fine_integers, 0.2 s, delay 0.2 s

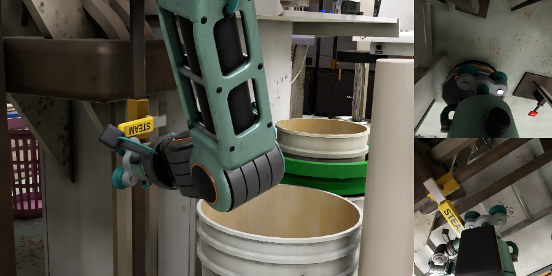R 633 -167 552, 41 89 -21, -28 -9 -95, 40. L 510 43 667, 0 0 -100, 0 -100 0, 40. Camera 31 -618 747, 87 46 -21, 47 -88 2
63335,-16705,55168,-16899,5745,-1548,4000,50977,4329,66747,-31408,1,22,4000

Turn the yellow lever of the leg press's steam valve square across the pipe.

61777,-19300,53734,-16982,5689,-1637,4000,50905,4364,66784,-31414,-2,3,4000
